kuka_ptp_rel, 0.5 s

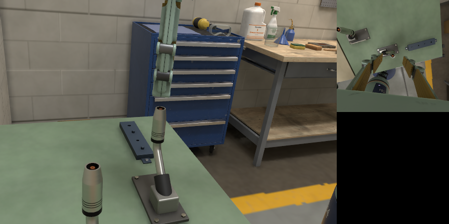R joints -9 15 133 0 32 168, 528 82 275, 1 0 -100, 36 -93 0, 80. Torso joints 162. Camera 295 646 461, 33 -86 -39, -91 -39 11

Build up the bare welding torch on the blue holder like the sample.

PTP_REL {A1 -0.01, A2 -2.23, A3 -1.44, A4 0.00, A5 3.64, A6 0.01}
